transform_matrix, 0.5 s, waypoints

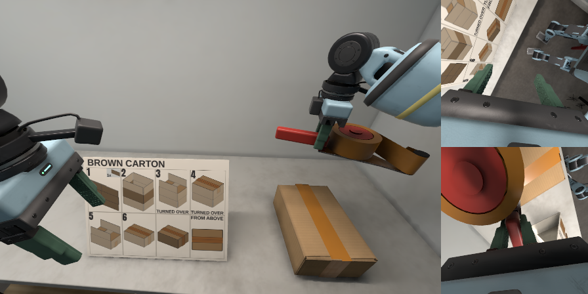R 569 -262 1120, 0 0 -100, -94 35 0, 22. L 335 208 1123, 4 -17 -98, -98 -19 0, 80. Base. Head 0 34. Camera 187 0 1365, 83 0 -56, 0 -100 0
right matrix: -0.351 -0.936 0.002 0.569 -0.936 0.351 0.005 -0.262 -0.005 -0.001 -1.000 1.120; gripper: 0.022
left matrix: 0.189 -0.981 0.035 0.335 -0.967 -0.192 -0.169 0.208 0.173 -0.002 -0.985 1.123; gripper: 0.080
base: 0.000 0.000 0.000
head: -0.002 0.599

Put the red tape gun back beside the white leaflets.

right matrix: -0.349 -0.937 0.003 0.569 -0.937 0.349 0.007 -0.261 -0.007 0.000 -1.000 1.122; gripper: 0.000
base: 0.056 0.004 0.296
head: -0.002 0.600
